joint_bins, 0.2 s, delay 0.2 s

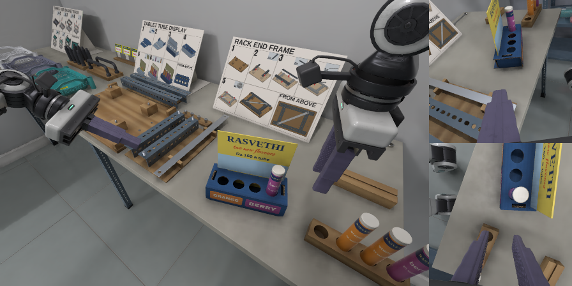R joints 134 27 -125 104 126 -73 157, 427 -130 175, 1 0 -100, 99 -14 1, 39. L joints 69 78 -71 89 -41 71 -85, 471 300 138, 17 -80 -57, -99 -14 -10, 0. Torso joints 276. Base. Camera 152 18 472, 73 16 -67, 22 -98 0

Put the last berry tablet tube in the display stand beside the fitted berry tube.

139 161 121 149 116 116 135 101 128 128 128 128 128 128 128 0 129 128 128 128
